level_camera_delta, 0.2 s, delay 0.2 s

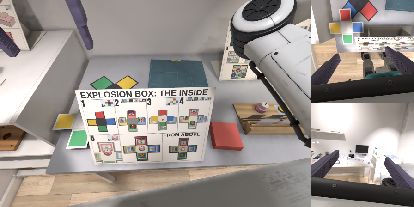R 409 -55 44, -10 -4 -99, -99 6 10, 128. L -200 143 244, 0 100 0, 98 0 17, 128. Base. Head -10 54. Camera 566, 0 81 59, 100 0 0

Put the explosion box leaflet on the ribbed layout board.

R382471545481527484460 L500500500 B500500500 E500500
